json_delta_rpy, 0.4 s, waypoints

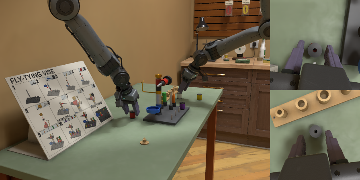R 450 -132 58, 38 28 -88, 58 -81 0, 42. L 266 232 32, 32 -34 -88, -73 -68 0, 44. Base. Camera -839 594 424, 92 -32 -24, -33 -94 -3

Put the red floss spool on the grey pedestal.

{"right": {"position": {"x": 12.5, "y": 8.1, "z": -25.5}, "rotation": {"roll": 0.0, "pitch": 0.0, "yaw": -0.4}}, "left": {"position": {"x": -0.6, "y": 0.2, "z": 0.0}, "rotation": {"roll": 0.0, "pitch": 0.1, "yaw": 0.0}}}
